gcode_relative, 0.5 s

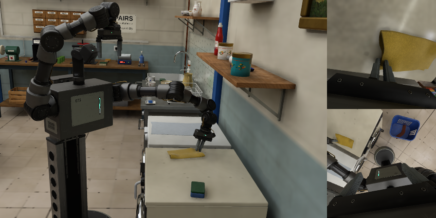R 315 8 612, 0 0 -100, 0 -100 0, 110. L 531 527 16, -15 -22 -97, -56 -79 26, 11. Camera 1528 -956 806, -63 72 -29, 74 67 4

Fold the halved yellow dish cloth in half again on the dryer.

T2 G91 G1 X-5.6 Y-9.1 Z47.7 A4.4 B-2.9 C0.0 S6.1
